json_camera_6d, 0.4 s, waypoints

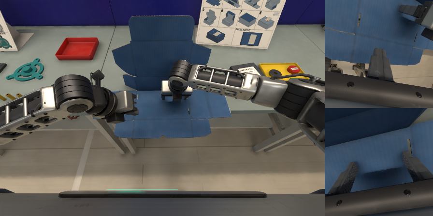R 53 -49 612, -1 25 97, 100 -1 1, 85. L -93 13 461, 37 19 91, 92 -23 -33, 0. Base. Head 0 57. Camera 505, 0 -54 -84
{"right": {"position": [0.053, -0.049, 0.612], "rotation": [-0.016, -0.968, 0.249, 1.000, -0.014, 0.011], "gripper": 0.085}, "left": {"position": [-0.093, 0.013, 0.461], "rotation": [-0.149, -0.954, 0.261, 0.916, -0.232, -0.327], "gripper": 0.000}, "base": [0.000, 0.000, 0.000], "head": [0.001, 1.001]}

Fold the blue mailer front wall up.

{"right": {"position": [0.055, -0.038, 0.621], "rotation": [-0.018, -0.963, 0.270, 1.000, -0.015, 0.013], "gripper": 0.085}, "left": {"position": [-0.080, 0.102, 0.478], "rotation": [-0.191, -0.957, 0.218, 0.883, -0.264, -0.387], "gripper": 0.000}, "base": [0.000, 0.000, 0.000], "head": [0.001, 1.001]}
